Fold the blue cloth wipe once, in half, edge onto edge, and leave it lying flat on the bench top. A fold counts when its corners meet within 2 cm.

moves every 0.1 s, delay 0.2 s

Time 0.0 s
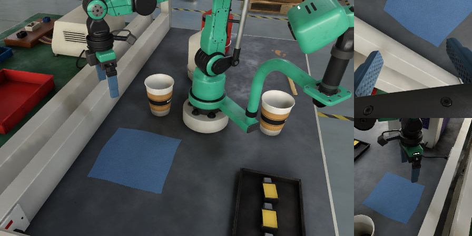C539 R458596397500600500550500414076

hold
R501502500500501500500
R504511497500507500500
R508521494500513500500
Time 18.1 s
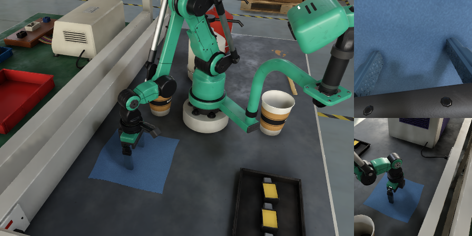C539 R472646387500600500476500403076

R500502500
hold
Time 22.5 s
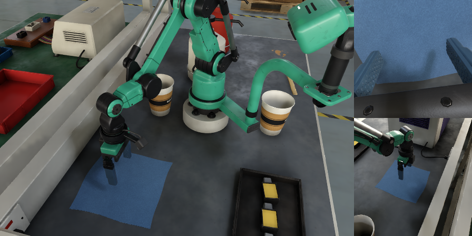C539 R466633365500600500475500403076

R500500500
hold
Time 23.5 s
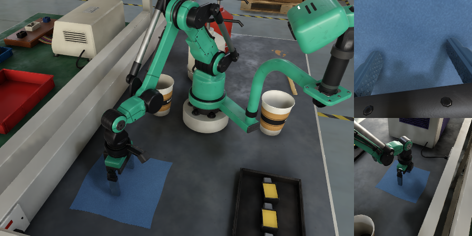C539 R467645365500600500474500403076

hold
hold
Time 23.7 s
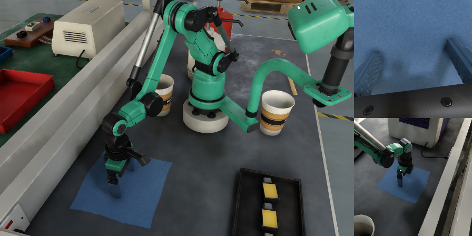C539 R467646365500600500474500403076

hold
hold
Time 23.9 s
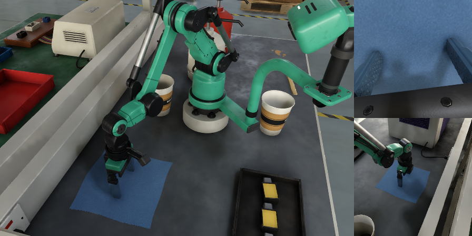C539 R467646365500600500474500403076

R500502500500500500495
hold
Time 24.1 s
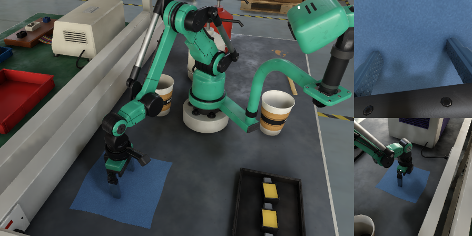C539 R467646365500600500474500403076

hold
hold
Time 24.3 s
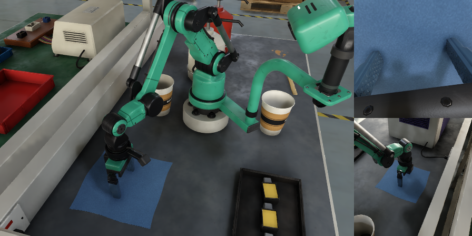C539 R467646365500600500474500403076

hold
R500502500500500500495
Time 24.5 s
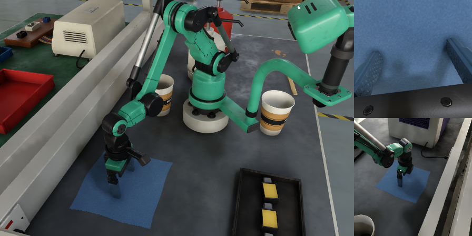C539 R467646365500600500474500403071

hold
R500502500500500500495
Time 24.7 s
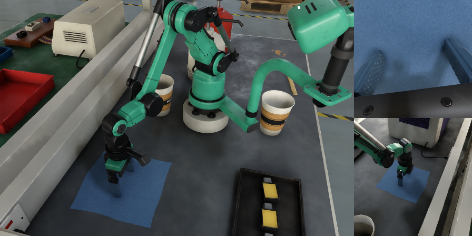C539 R467645365500600500474500403066

hold
R500502500500500500495
